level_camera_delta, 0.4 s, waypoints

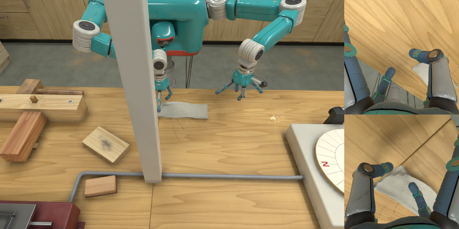R -59 748 754, -1 100 0, 100 1 -4, 42, tips 0 -28 123, 96 0 109, 0 27 123, -96 0 108. L 283 663 690, 0 100 0, 0 0 -100, 39, tips 0 26 123, 96 0 108, 0 -26 123, -92 0 112. Camera 1642, 0 76 65, 100 0 0

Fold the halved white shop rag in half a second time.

R516504492500528500501t500500500i500500500m500501500r500500500 L500500500500500500499t500500500i500500500m500499500r496500497
